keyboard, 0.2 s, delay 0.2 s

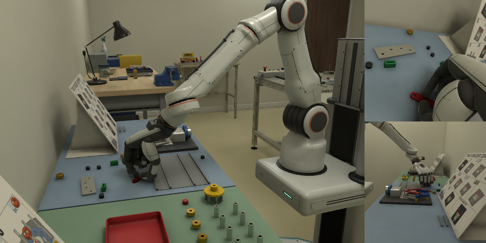R -142 444 906, -7 99 -10, -81 0 59, 0, tips 24 50 155, 26 81 158, 9 61 105, -14 57 94, -30 56 85. Base. Camera 1264, -1 28 96, 100 2 0

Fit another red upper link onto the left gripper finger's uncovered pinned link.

> r2 x1 thumb 0 2 -2 index 0 -2 -1 middle 0 0 -3 ring 0 0 -2 little 0 0 -2
